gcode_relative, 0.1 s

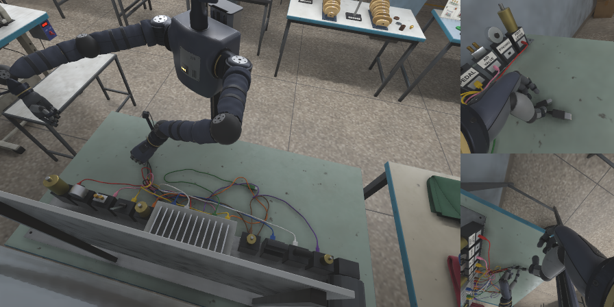R 656 -242 154, -24 91 -34, 9 -33 -94, 10, tips 18 29 107, 18 65 108, 6 43 74, -10 41 66, -22 40 59. L 495 52 27, -5 -32 -94, -99 14 0, 21, tips 15 -22 124, 16 -72 125, 6 -43 74, -10 -40 66, -21 -39 60. Base. Camera 684 677 862, -46 -34 -82, -65 76 5

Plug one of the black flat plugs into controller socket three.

T2 G91 G1 X0.2 Y-0.4 Z-1.9 A0.0 B0.0 C0.0 S20.2
